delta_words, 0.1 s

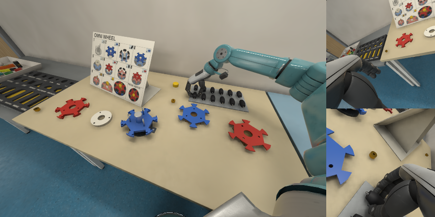R 172 359 478, 13 99 -4, -95 14 29, 21, tips 15 29 124, 24 64 125, 6 64 126. L -482 115 -61, 0 100 0, 38 0 -92, 96, tips 15 12 123, 21 -106 124, 4 -106 125. Base. Head -23 44. Camera 383, 0 70 72, 100 0 0

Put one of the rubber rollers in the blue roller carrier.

R left 3 up 16 ccw 1 close 15t500503499i500496499m500498499 B500500500 E501500
